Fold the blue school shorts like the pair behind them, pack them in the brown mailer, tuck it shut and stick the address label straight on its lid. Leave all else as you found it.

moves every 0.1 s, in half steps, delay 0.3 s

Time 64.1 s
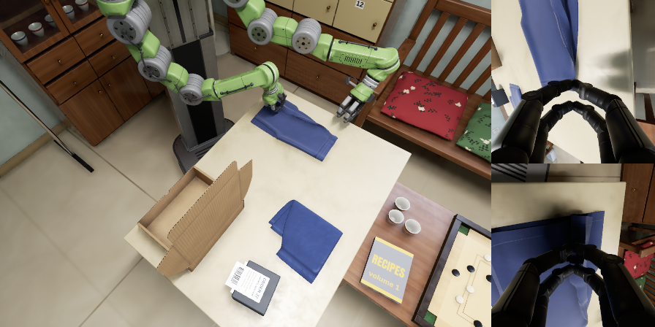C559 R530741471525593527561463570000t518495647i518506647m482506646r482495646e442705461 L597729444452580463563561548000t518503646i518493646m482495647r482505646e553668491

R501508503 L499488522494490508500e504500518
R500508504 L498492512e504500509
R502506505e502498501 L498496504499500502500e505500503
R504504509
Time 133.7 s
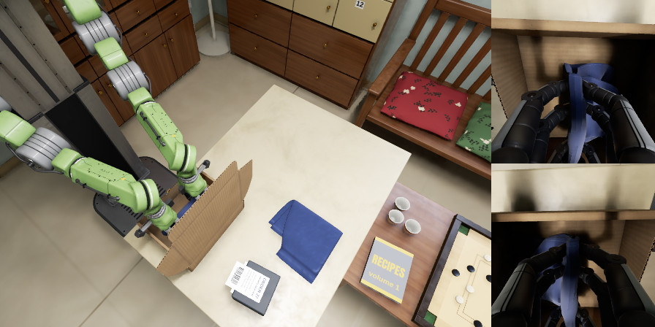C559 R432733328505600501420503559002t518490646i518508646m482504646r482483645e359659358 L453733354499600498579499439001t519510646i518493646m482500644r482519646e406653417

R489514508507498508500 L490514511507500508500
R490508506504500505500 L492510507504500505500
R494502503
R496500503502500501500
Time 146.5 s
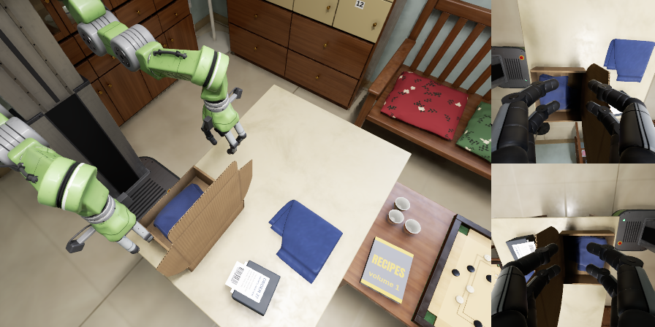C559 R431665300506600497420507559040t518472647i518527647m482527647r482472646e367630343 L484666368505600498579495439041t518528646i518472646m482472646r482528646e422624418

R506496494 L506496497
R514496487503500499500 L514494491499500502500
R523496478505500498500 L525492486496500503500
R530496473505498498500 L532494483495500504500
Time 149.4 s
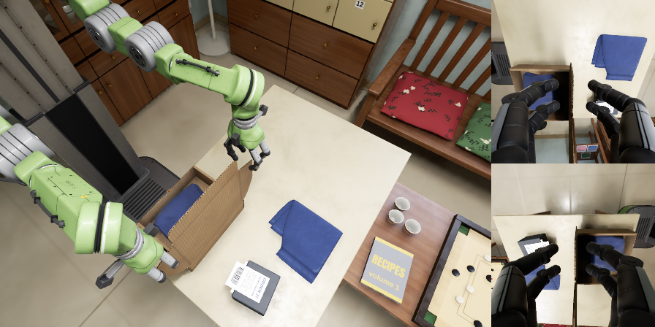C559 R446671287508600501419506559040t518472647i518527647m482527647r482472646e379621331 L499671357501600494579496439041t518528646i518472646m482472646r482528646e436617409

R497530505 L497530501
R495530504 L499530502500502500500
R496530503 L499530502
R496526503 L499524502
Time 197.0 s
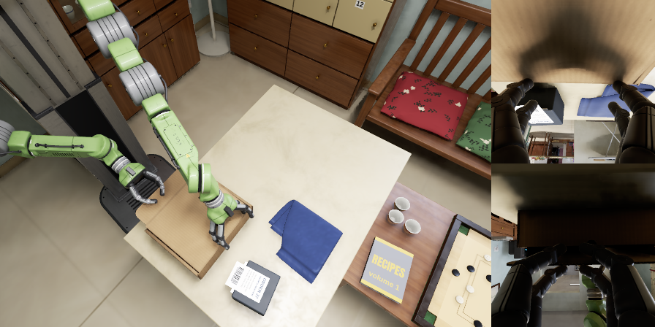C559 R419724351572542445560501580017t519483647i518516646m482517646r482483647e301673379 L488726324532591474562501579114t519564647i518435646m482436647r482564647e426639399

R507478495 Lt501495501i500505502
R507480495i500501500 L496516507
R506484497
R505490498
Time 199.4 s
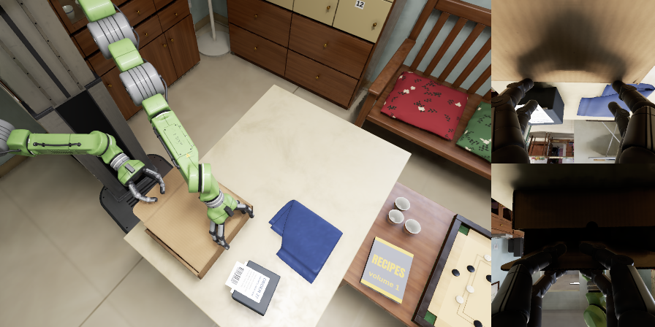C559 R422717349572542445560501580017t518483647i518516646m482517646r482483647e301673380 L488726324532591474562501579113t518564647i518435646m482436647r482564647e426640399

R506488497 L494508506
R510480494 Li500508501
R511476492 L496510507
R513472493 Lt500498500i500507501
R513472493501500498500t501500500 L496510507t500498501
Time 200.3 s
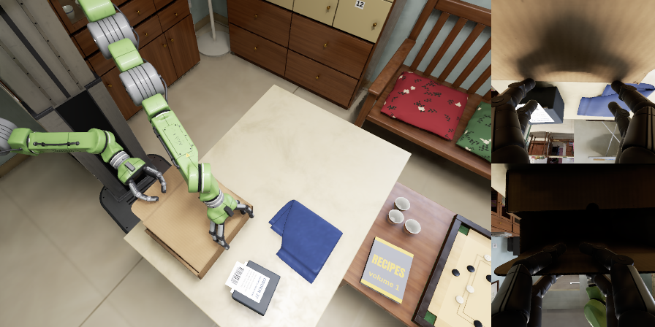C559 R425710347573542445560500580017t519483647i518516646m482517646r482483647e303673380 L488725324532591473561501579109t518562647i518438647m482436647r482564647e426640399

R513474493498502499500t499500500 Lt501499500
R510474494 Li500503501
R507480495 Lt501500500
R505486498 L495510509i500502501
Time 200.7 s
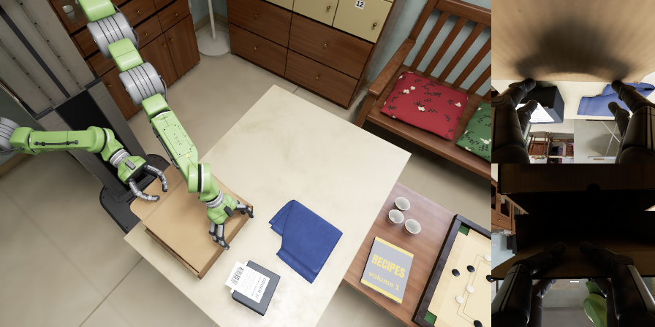C559 R428704345573541445560501580017t519483647i518517646m482517646r482483647e305673381 L488725324533591473562501579109t519563647i518438647m482436647r482564647e426640399

R504492500 Lt500501500
hold
Li500501501
Ri500499500 Lt501501500
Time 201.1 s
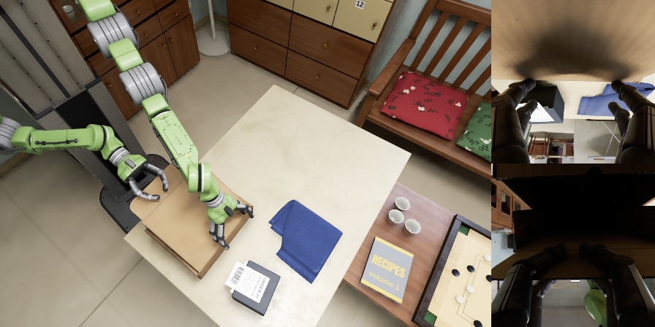C559 R429701344573540444561501580018t518483647i518517647m482517646r482483647e307673381 L488725324533591473562501579109t519562647i518438647m482436647r482564647e426640399

R499500502 Li500500501
Lt501502500
hold
R498500504 Lt501503500i500499500
hold
Li500498499
hold
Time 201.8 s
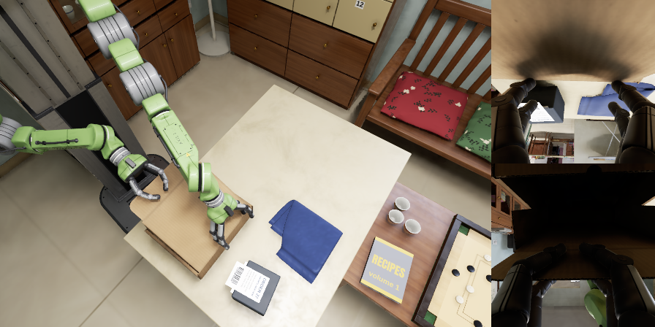C559 R430701344573540444561501580017t518483647i518516646m482517646r482483647e307673381 L488725324532591473562502579110t518563647i518438648m482436647r482564647e425640400

hold
R492496507t500505500i500495500m500496500r500506499 Li500497499
R483492516501498498500 Lt501502499
R473486524t500505500i500495500m500496500r500506500
R469480529500498500500t500505500i500495500m500495500r500505500
R469478533t500505500i500495500r500505500 Li500497499
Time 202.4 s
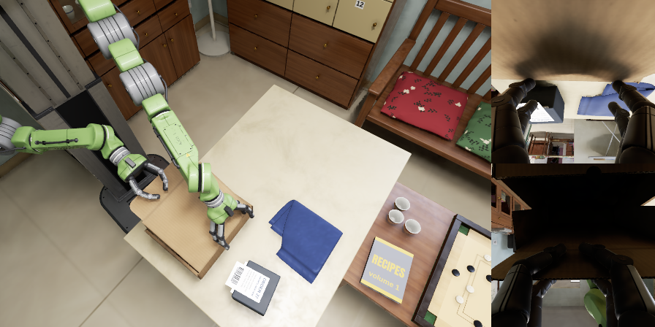C559 R429700345573540444561501580015t518485647i518515647m482516646r482484647e306673381 L488725324532591473562501579111t518564647i518437647m482436647r482564647e425640399

R470478536501500503500t500505500i500495500m500495500r500505500
R472480535500500504500t500504500i500495500m500495500r500504500 Lt500501500
R477484531498496508500m500495500r500503500 Li500497500
R484492521489492512500t500504498i500494497m500495498r500505498
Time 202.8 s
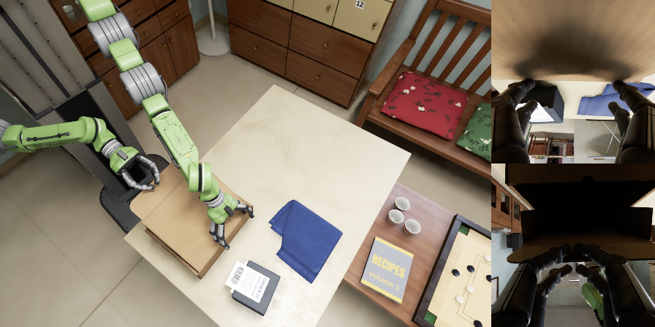C559 R423697350573540446559500580001t518492647i518509647m482510647r482492647e300672379 L488725324532591473562501579112t519565646i518437647m482436647r482564647e425640400

R494496511482488517500t500512495i500484492m500485493r500516492 Lt501500500
R497500505476486519500t500519490i500473485m500475486r500527485 L494512506
R500500504475484521500t500523486i500468479m500469480r500532479 Li500496500
R500500504475484521500 L494510508
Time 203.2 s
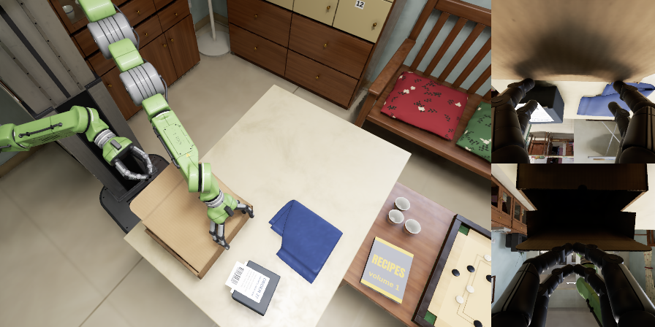C559 R418694356573543446557506582000t518494647i518507647m482507647r482494647e297670376 L488725324533591473561501579113t518565647i518436647m482436647r482564647e425640400

R500498504478484520500 Lt501499500
R498498504478484520500 Li500498499
R498498504476484519500 Li500499499
R498500504476484519500
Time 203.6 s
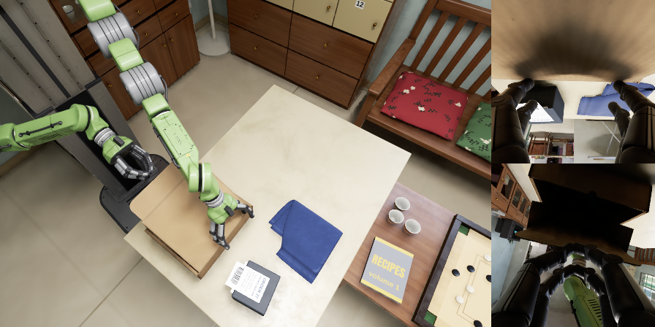C559 R418694357572544447545528585000t518496646i518506647m482506646r482496646e298670376 L488725324532591473562501579115t518565646i518435647m482436647r482564647e426640399

R500500504476484519500 Li500500499
R501500503476484519500
R501498503476484519500 Lt501498500i500501500
R501498503476486519500 L494510506t501498501i500501501
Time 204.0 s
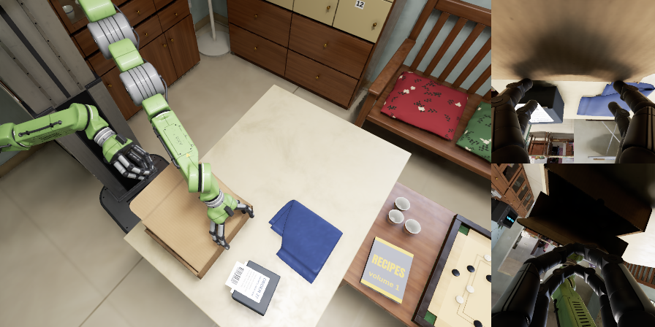C559 R418694357572546448530548583000t518496646i518506647m482506646r482496646e298670376 L488725324533591473562501579115t518565646i518434646m482436647r482564647e425640399

R501500503477486517500 Li500502501
R501500503477484517500
R500500500475484518500 Lt500497501i500502501
R500500500475484518500
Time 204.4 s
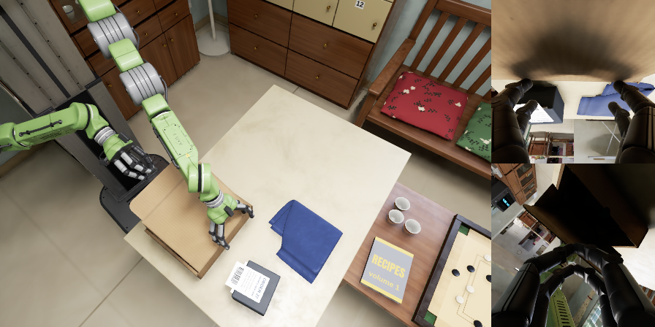C559 R418693358571547448513565575000t518496646i518506647m482506646r482496646e299670376 L488725324533591473562501579116t519565646i518434646m482436647r482564647e425640399

R502500501477484517500 Li500503501
R502500501477484517500
R502502501476484519500
R502502501475484518500 Li500504501
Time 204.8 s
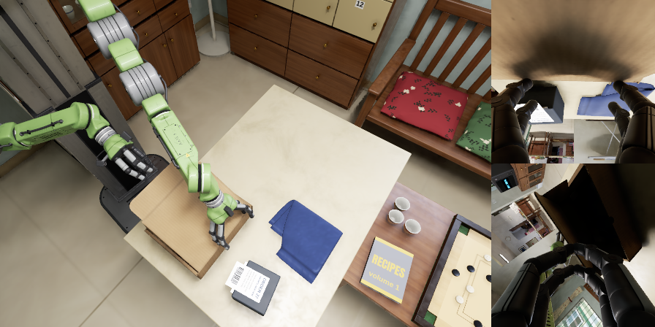C559 R419693358571547447496577563000t518496646i518506647m482506646r482496646e299669376 L488725324533591473562501579115t518565647i518434646m482436647r482564647e426640399

R502500501475484518500 L496510507t501496501
R502500501477484517500
R503500499478486516500 Li500505502
R500500500482488513500
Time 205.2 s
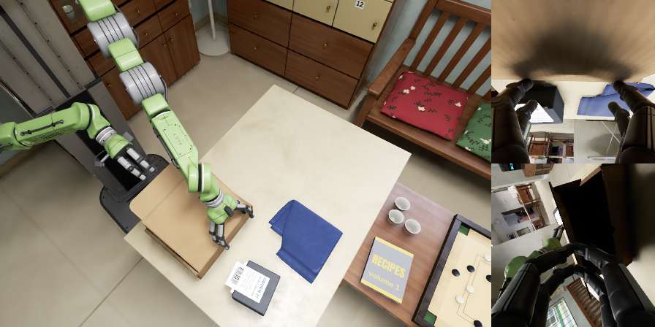C559 R419694358571547448478585547000t518496646i518506647m482506646r482496646e299669376 L488725324533591473561501579115t518565647i518434646m482436647r482564647e426640399

R500500500488492510500
R500500500495496504500
Li500506501
R499498502 Lt501496501m500503501r500497501
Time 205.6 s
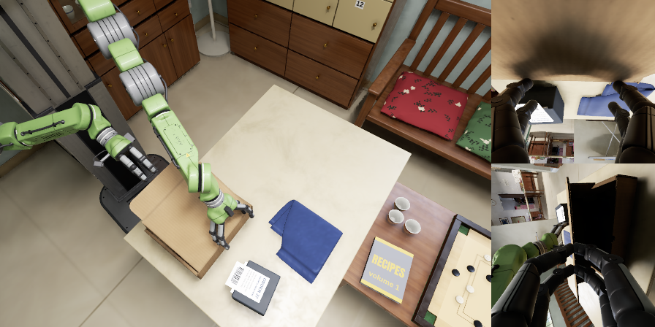C559 R420694358571547448464588531000t518496646i518506647m482506646r482496646e300669376 L488725324532591473562501579115t518565647i518434646m482436647r482564647e426640399

Lt500492501i500511502m500509501r500490501
Lt500490502i500514503m500513502r500487502
R502502501 Lt500491501m500509501r500491501
R504506500 L495510509t501497500i500509501m500502500r500498500
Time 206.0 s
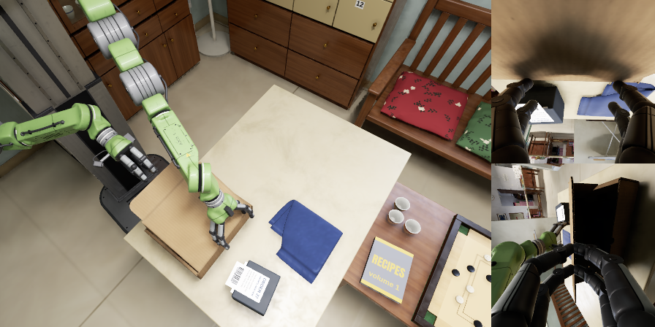C559 R420694357571547448462588528000t518496646i518506647m482506646r482496646e300669376 L488725324532591473562501579115t518565647i518435646m482437647r482564647e426640399

R506508501498500499500 Lt501500500i500505501m500496500r500503500
R504506500 Lt501502500i500502500m500494499r500506499
R505506498 Lt501503500m500494499r500506499
R508508498 Lt501504499i500499500m500495499r500505499
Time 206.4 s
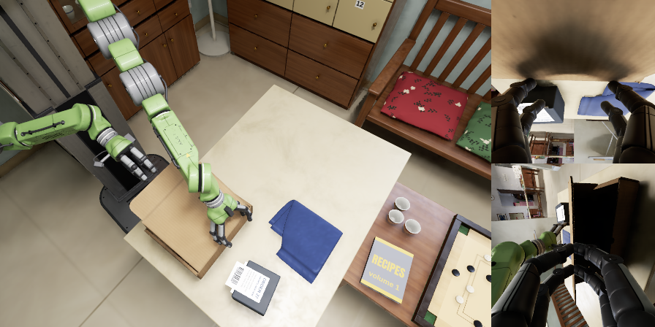C559 R420694357571547448462588528000t518496646i518506647m482506646r482496646e300669377 L488725324532591473562502579103t518558648i518439648m482448649r482553649e426640399

R505510498
R502512501 Lt500503499i500499500m500497499r500503499
R502514501 Lt500503500i500499500
R503516499 Li500499500
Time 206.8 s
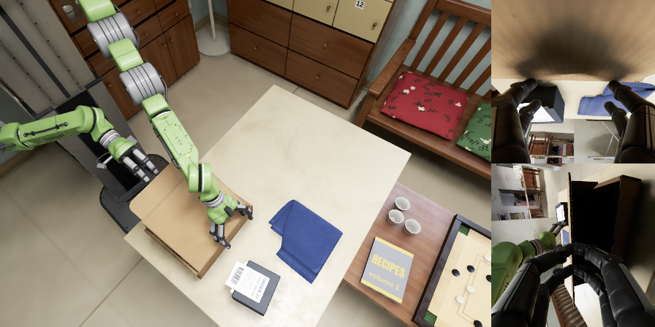C559 R422696357571547448462588528000t518496646i518506647m482506646r482496646e301670377 L488725324532591473562502579103t518559648i518440647m482441648r482559648e426640399

R503518499 Li500498500
R503520499r500529481 L496512507r500501500
R503522499498502499500 Lm500499500
R503522499
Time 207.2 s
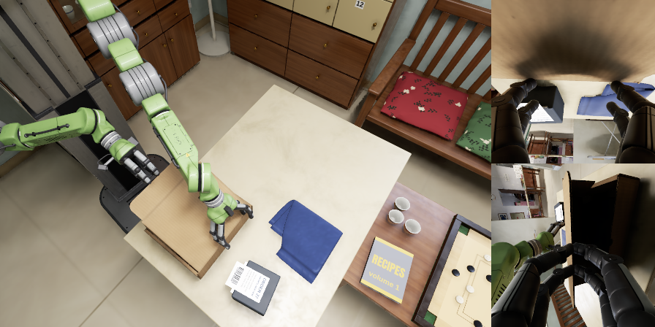C559 R421698357572547448463589528000t518496646i518506647m482506646r482497645e301670377 L488725324533590473561502579107t518562647i518439647m482438647r482562647e426640399

R505524498
R505524498498500499500 L494514508
R506522497r500528482 L494514508
R507520495
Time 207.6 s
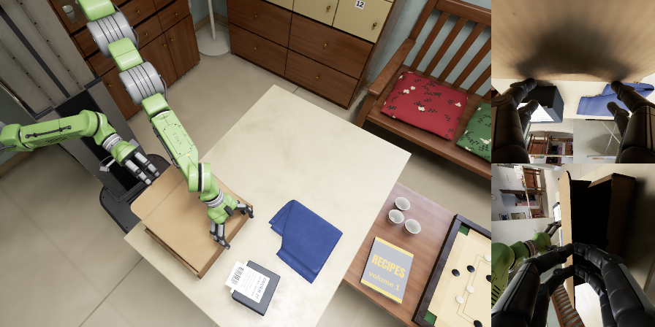C559 R421702358572546447463589527000t518496646i518506647m482507646r482498645e300670377 L488725324533590473561502579107t518562647i518439647m482438647r482563647e426640399

R508522493498502499500
R509522491t501518490i500473484m500473484r500522487
R510520494498500499500t501513493i500478489m500479489r500517492
R511516492498500499500t500509496i500485493m500484493r500510497
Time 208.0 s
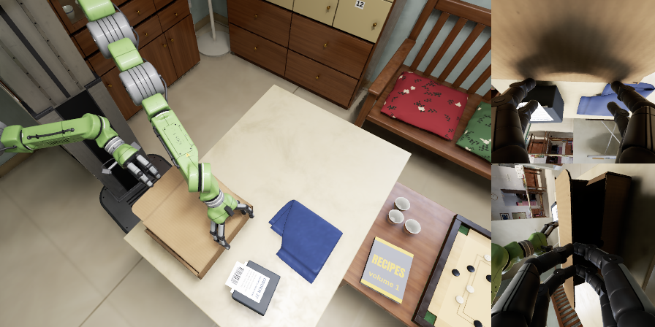C559 R421706358572545447464589526000t518496646i518506647m482508647r482499644e300670377 L488725324533590473561502579109t517563647i518438647m482437647r482563647e426640399

R510510494t500505498i500490496m500489496r500504500 L493516510
hold
hold
hold
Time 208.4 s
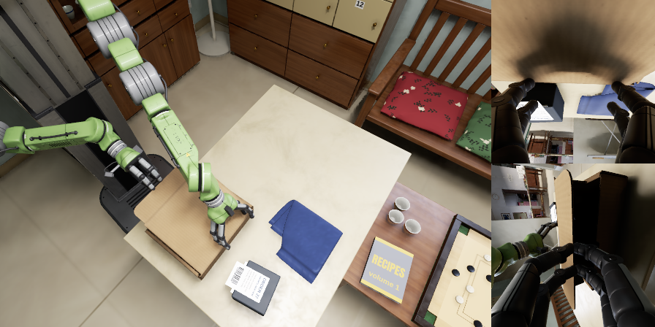C559 R421710357572544447464590525000t518496646i518506647m482510647r482500643e301671377 L488725324533590472561502579111t517563647i518437647m482437647r482563647e426640399

hold
L493520510
hold
L490522511
hold
L489522512
L488522514
L487524516
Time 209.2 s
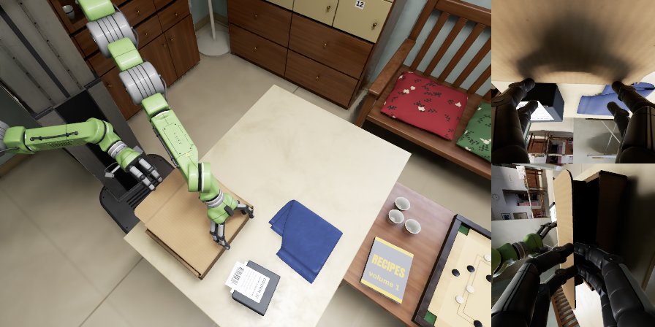C559 R421710357572544447464590526000t518495647i518507647m482511648r482501643e301671377 L488725324533590472561502579111t517564647i518437647m482437647r482563647e426640399

hold
L488524514
hold
hold
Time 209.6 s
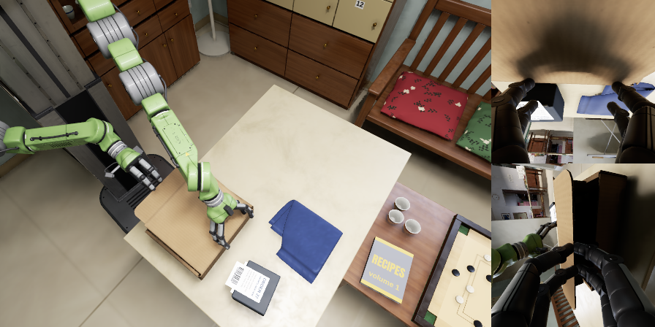C559 R421710357572544447464590526000t518495647i518507647m482511648r482501643e301671377 L488725324533590472561502579111t516564647i518437647m482437647r482563647e425640400

R510504494499500497500
R513508493496502495500
R513510493495502493500
R515512492493500492500
R515512492493500492500
R516512491493500492500
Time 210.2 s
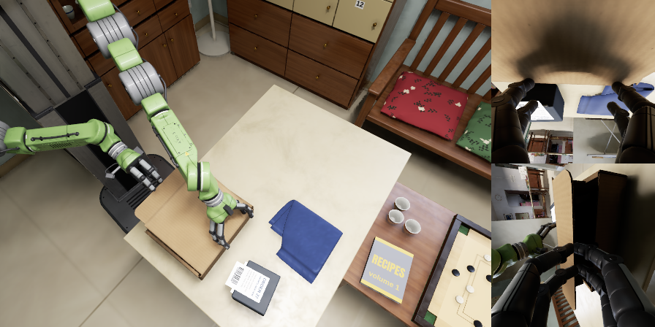C559 R421711357573542446466591524000t518496646i518506647m482511648r482501643e301671377 L488725324533590472561502579112t516564647i518436647m482437647r482563647e425640400

R516512491492500489500m500487494
R515512492492502489500 L488526514
R514510491493502492500
R513510493493500492500
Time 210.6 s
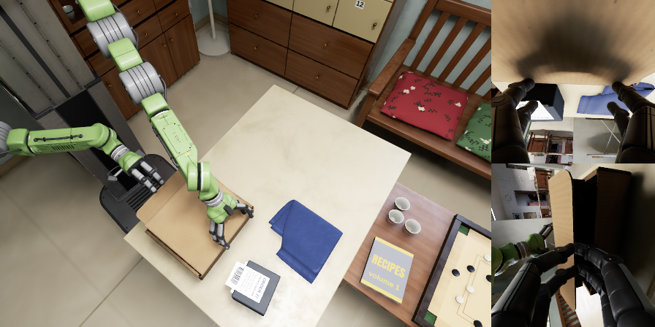C559 R422713356575535445471594520000t518498646i518505647m482511648r482501643e302672377 L488725324533590472561502579112t516564647i518436647m482437647r482563647e425640400

R513510493493500492500 L488526514
R513508493493500492500 L489524512
R513506493495500493500r500503499
R510502494497500494500
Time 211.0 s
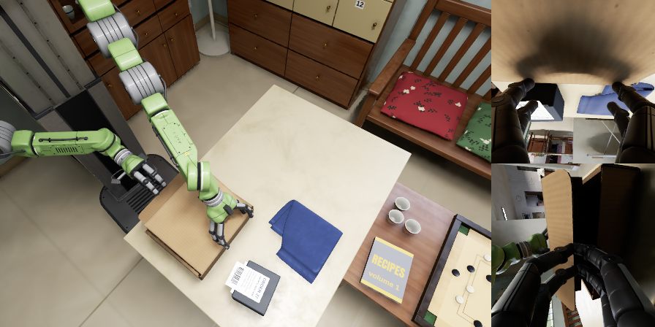C559 R423716355577527443478596516000t518498646i518504646m482511648r482501644e304673377 L488724324533590472561502579112t516564647i518436647m482437647r482563647e425640400

R508500498
hold
R505498498 L488522514
hold
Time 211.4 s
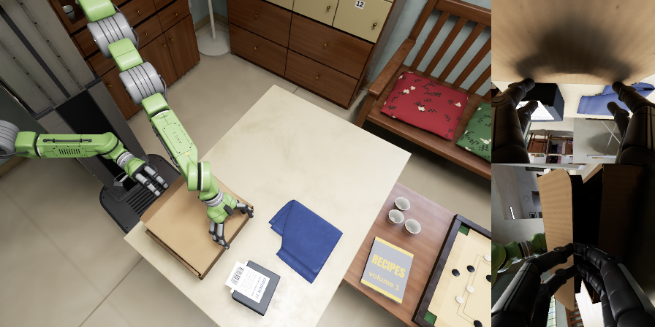C559 R425717354578522442482597513000t518497646i518504646m482511648r482501644e306674378 L488724324533590472561502579112t517564647i518437647m482437647r482563647e425640400

hold
hold
hold
R509498496498500499500
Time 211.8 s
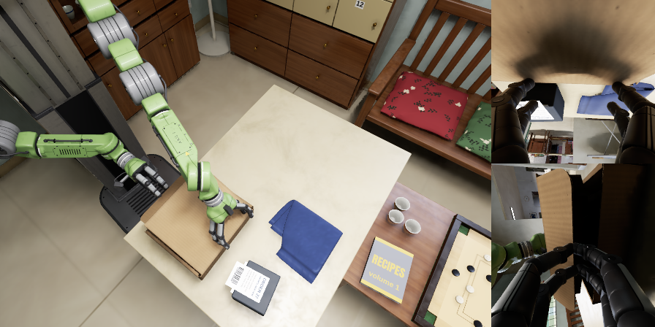C559 R425717354578522442482597513000t518497646i518504646m482511648r482500644e306674378 L488724324533590472561502579112t516564647i518437647m482437647r482563647e425641400

R513498493497500496500
R514498491
R514498491497500496500
R515498490497500496500
R514498491
R514498491
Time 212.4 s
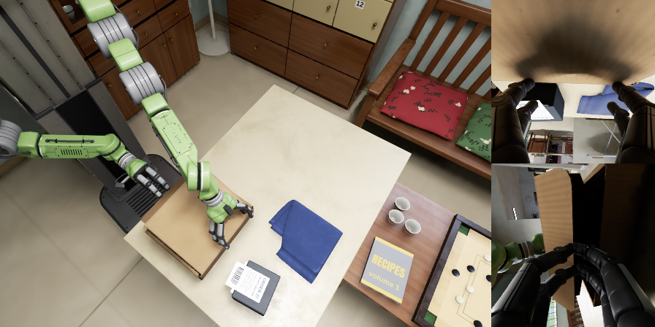C559 R426717353579521442483598512000t518497646i518504646m482511648r482500644e307674378 L488724324533590472561503579112t516564647i518437647m482437647r482563647e425641400

R514498491 L488524514
R514498491
R512498490502500501500
R514498491503500504500 L488522514
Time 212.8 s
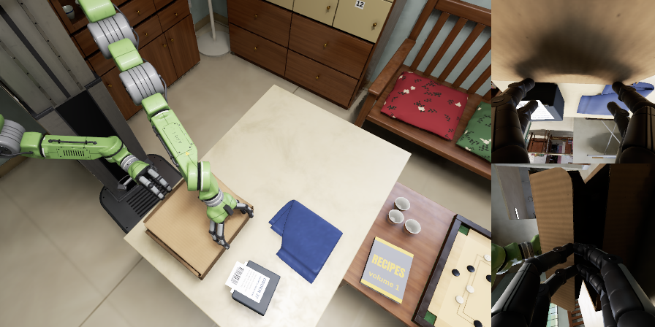C559 R428717352579519441484598511000t518496646i518505647m482511648r482500644e309675379 L488724324533590472561503579112t516564647i518437647m482437647r482563647e425641400

R514498491504500505500
R514498491505500507500t500507497i500489495m500487494r500505498
R511498492507500508500i500487494m500486494r500506498
R512498490508500511500t500508496i500486493m500484493r500508497
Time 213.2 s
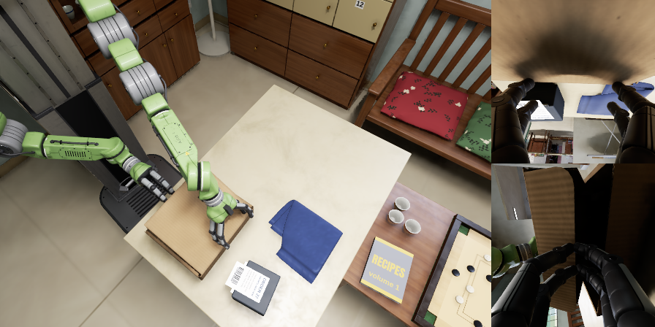C559 R430718350578521441483598512000t518495646i518507647m482510648r482500644e311675379 L488724324533590472561502579112t517564647i518436647m482437647r482563647e425641400

R512498490510500512500t500509496i500484493m500483492r500509496
R514498491510500512500t500509496i500483492m500482492r500511495
R514498491510500512500t500510495i500482491m500481491r500512494
R513496493510498512500t500511495i500480490m500480490r500513494
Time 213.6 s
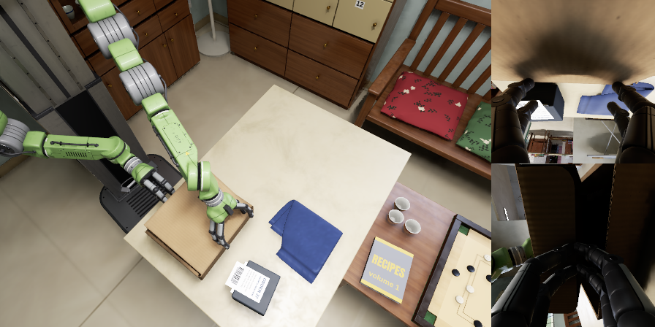C559 R432718348577528442477596516000t518496646i518507647m482510648r482499644e312674380 L488724324533590472561502579112t517564647i518436647m482437647r482563647e425641401

R508496498507498508500t500512494i500479489m500478489r500514493
Ri500478489m500477488r500515492
R503498499t500513493i500477487m500476487r500516491
Rt500514492i500475486m500475486r500517490
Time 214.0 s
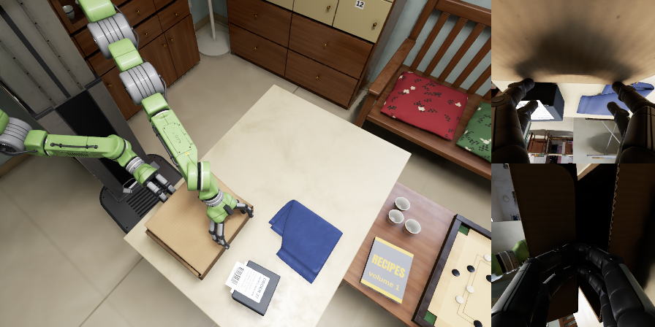C559 R434718347574539445469592523000t518497646i518507647m482510648r482500644e314674381 L488724324533590472561502579112t517564647i518436647m482437647r482563647e425641401

Rt500515492i500474486m500474485r500518490
R496500503i500473485m500473485r500519489
R491502509t500516491i500472484m500471484r500520488
R488504510t500517490i500471483m500470482r500521487
R488502510t500518490i500470482m500469482r500522487
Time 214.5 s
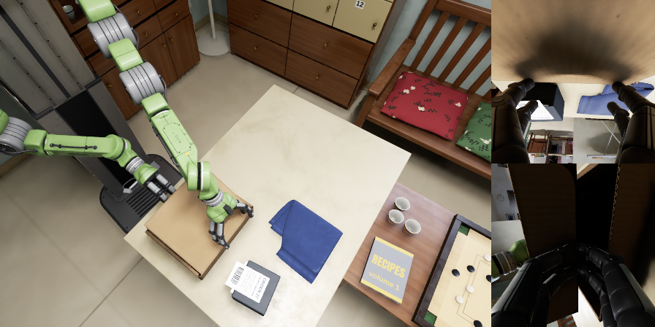C559 R435718347573541445467591524000t518497646i518507647m482509648r482500644e314674381 L488724324533590472561502579112t517564647i518436647m482437647r482563647e425641401

R486502513t500518489i500469481m500468480r500523485
R484504514t500519489i500468480m500467480r500524485
R487502511t500520488i500467479m500466479r500525484 L492522511
R492498507
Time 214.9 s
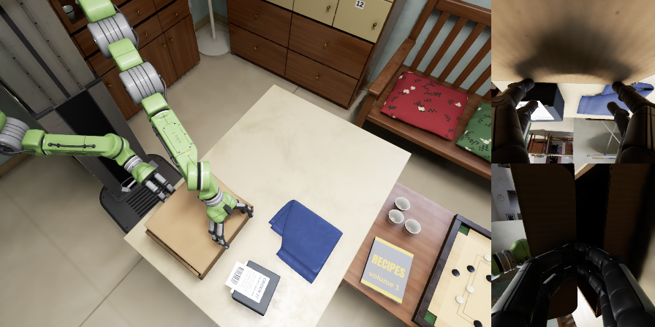C559 R432719349573540445467591524000t518497646i518507647m482509648r482500644e312674380 L487724324533590472561502579112t517564647i518436647m482437647r482563647e425641401

R496490503
R503484499 L492520511
R507480495m500466478r500525484
R510480494
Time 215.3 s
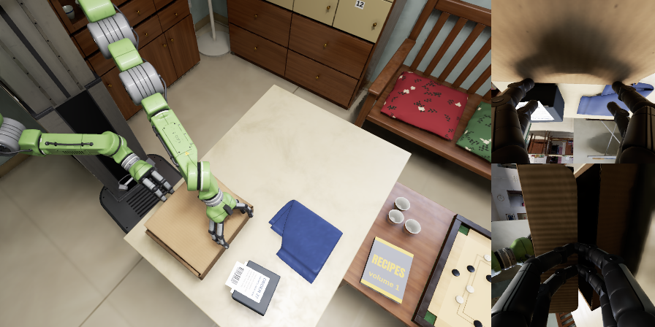C559 R429719351573540446467591524000t518497646i518507647m482509648r482501644e310673380 L487724324533590472561502579112t517564647i518436647m482437647r482563647e425641400

R511484492
R514490491
Ri500467479
R506496497
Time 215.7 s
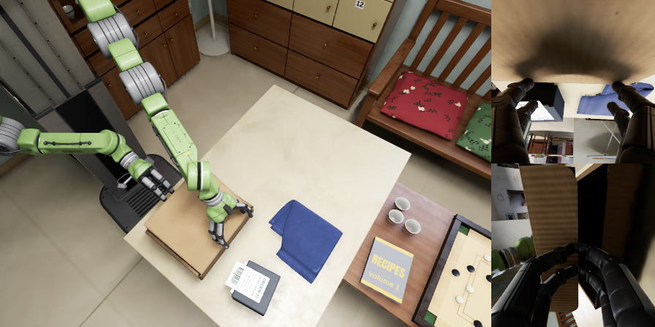C559 R430716350573541446467591524000t518497646i518507647m482510648r482501643e309673380 L487724324533590472561502579112t517564647i518436647m482437647r482563647e425641401

hold
L492520511
Ri500486492m500485492
Ri500505500m500505500
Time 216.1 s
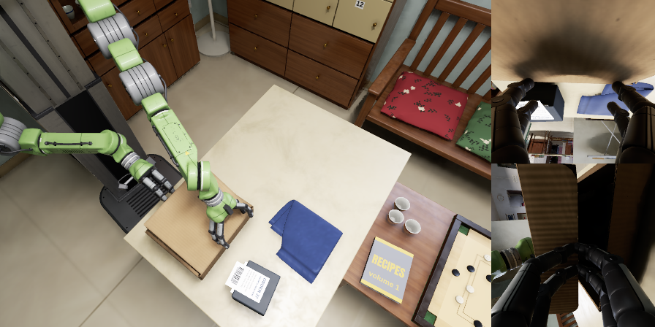C559 R432715349573541446467591524000t518497646i518507647m482510648r482501643e311673380 L488724324533590472561502579112t517564647i518436647m482437647r482563647e425641401

Ri500506500m500505499r500524484
Ri500507500m500505499
Ri500507500m500505499
R500500500i500507500m500506499
Ri500507499m500507499
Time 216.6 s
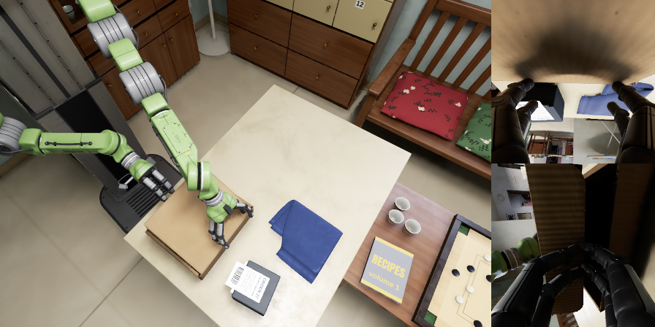C559 R432715349573541446467591524000t518509640i518517648m482522650r482514637e311673380 L487724324533590472561502579112t517564647i518436647m482437647r482563647e425641401

Ri500506499m500508499
Ri500506499m500508499 L492518511
Ri500509499m500509499
Ri500511500m500509499
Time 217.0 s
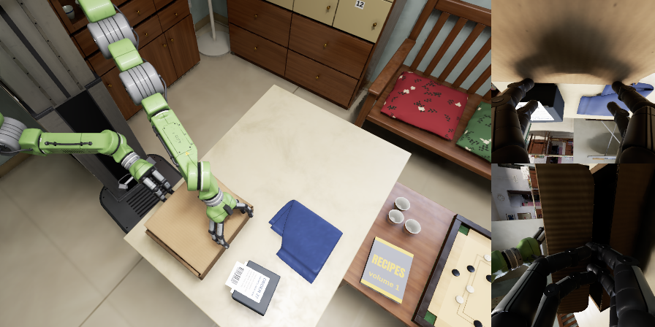C559 R432715349573540446467591524000t518517634i518526648m482530649r482525628e311673380 L487724325533590472561502579112t517563647i518436647m482437647r482563647e425641401

Ri500513501m500509499 L493518510
Ri500513500m500507499
Ri500513500m500506499
Ri500511499m500503500
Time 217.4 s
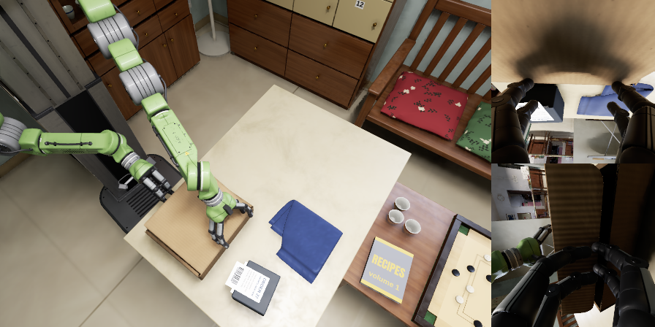C559 R432715349573541446467591524004t518517634i518537647m482541648r482525627e311673380 L487725325533590473561502579112t517563647i518435647m482437647r482563647e425641401

Ri500508498m500501500 L494518508
Ri500501498m500498500
R500498500i500495500m500496500
R503494499i500493501m500495500
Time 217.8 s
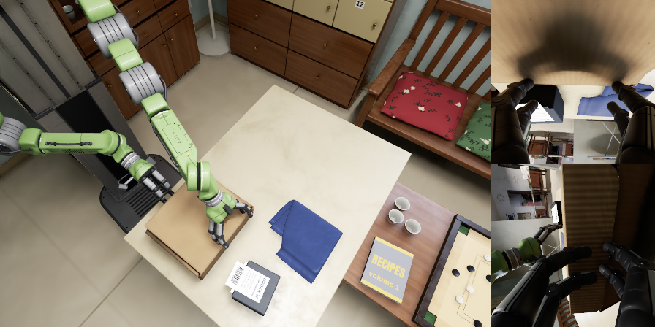C559 R432715349573541446467591524020t518517634i518553647m482549647r482525627e311673380 L487725325532591473561502579112t517563647i518435647m482437647r482563647e425641401

R504492497i500494501m500493500
R505492496
R507492495m500494501
R509490496m500496501
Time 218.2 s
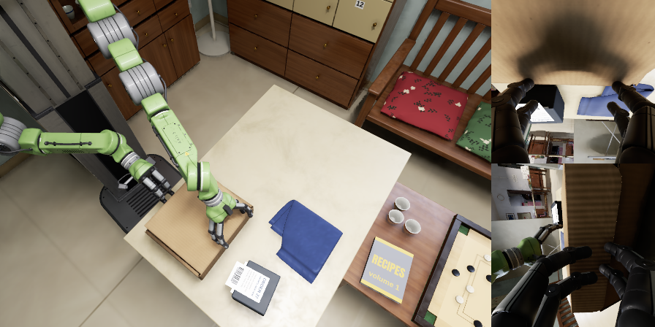C559 R432714349574541446467591524018t518517634i518551646m482548646r482525627e311673380 L487725325532591473561502579112t517564647i518436647m482437647r482563647e425641400

R509490496i500499500m500498501
R510494494m500500501
R510496494m500500501
R510498494m500499500
